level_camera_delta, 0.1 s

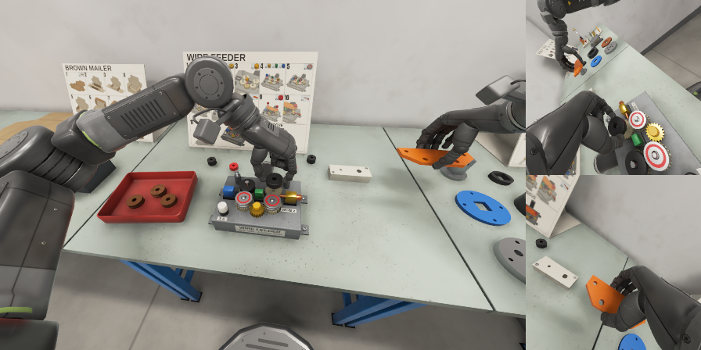R 382 276 326, -9 100 1, 9 0 100, 47, tips 15 16 124, 21 78 125, 4 78 125, -13 77 122, -27 74 109. L 19 292 276, 0 100 0, -99 0 10, 21, tips 15 -22 124, 15 -70 125, 6 -45 62, -10 -43 56, -22 -42 50. Base. Head 8 35. Camera 395, -2 71 70, 100 3 0

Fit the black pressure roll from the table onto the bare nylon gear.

R500500500500500500485t501521496i500489498m500493498r500496499l500500500 L499505500500500500485t501485497i502514496m500500500r500501500l501500500 B500500500
